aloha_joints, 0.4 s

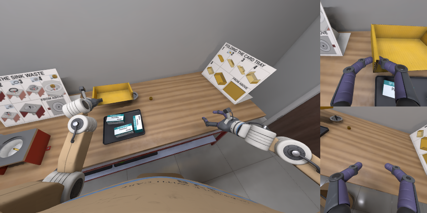R joints -7 51 -18 125 -20 -37 135, 419 -269 151, 76 30 -57, 46 -88 14, 55, tips 0 -36 146, 0 35 147. L joints 11 5 -4 105 34 -64 77, 520 389 155, 72 28 -64, 34 -94 -3, 4, tips 0 13 145, 0 -8 144. Torso joints 635. Base. Head 0 52. Camera 89 -1 648, 62 0 -79, 0 -100 0
[0.188, 0.092, -0.065, 1.825, 0.591, -1.116, 1.343, 0.03, 0.000, 0.013, 0.145, 0.000, -0.008, 0.144, -0.116, 0.887, -0.322, 2.179, -0.347, -0.647, 2.357, 0.44, 0.000, -0.036, 0.146, 0.000, 0.035, 0.147, 0.635, 0.000, 0.000, 0.000, -0.001, 0.901]

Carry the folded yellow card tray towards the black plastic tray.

[0.187, 0.090, -0.063, 1.825, 0.588, -1.115, 1.344, 0.00, 0.000, 0.002, 0.140, 0.000, 0.003, 0.140, -0.115, 0.887, -0.322, 2.178, -0.347, -0.647, 2.358, 0.44, 0.000, -0.036, 0.146, 0.000, 0.036, 0.147, 0.635, -0.021, 0.103, -0.079, -0.001, 0.901]
